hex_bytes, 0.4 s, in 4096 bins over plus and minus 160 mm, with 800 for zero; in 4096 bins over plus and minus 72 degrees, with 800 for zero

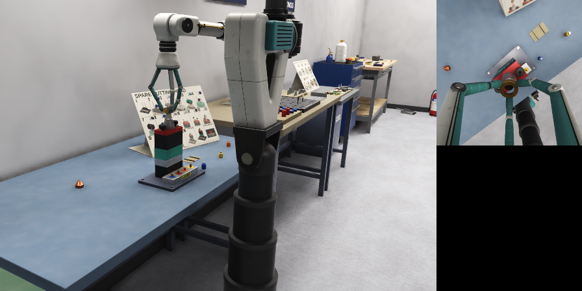R -172 283 1374, 0 100 0, 99 0 -17, 32, tips 0 -23 198, 19 11 199, -19 12 199. Base. Camera 548, 1 29 96, 100 -3 0

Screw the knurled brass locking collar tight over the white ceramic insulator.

8077FF880800800800E5E8007FF80E7F27EF7FB800800800800800800
